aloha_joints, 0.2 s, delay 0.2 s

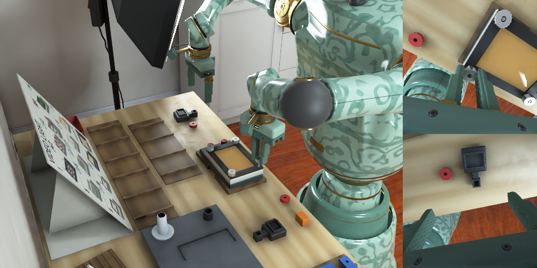R joints 31 90 -31 136 110 -98 -104, 343 -365 103, 1 -1 -100, 3 -100 1, 108. L joints 111 5 -112 119 110 -81 156, 330 -13 79, 1 1 -100, 32 -95 -1, 18. Torso joints 238. Base. Camera 869 811 825, -34 -75 -57, -91 42 -1
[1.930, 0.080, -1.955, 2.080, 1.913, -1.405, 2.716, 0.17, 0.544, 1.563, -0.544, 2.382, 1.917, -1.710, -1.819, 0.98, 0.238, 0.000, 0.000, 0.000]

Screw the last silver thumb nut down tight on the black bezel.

[1.907, 0.074, -1.972, 2.069, 1.882, -1.396, 2.716, 0.10, 0.543, 1.563, -0.544, 2.382, 1.917, -1.710, -1.819, 0.98, 0.238, 0.000, 0.000, 0.000]
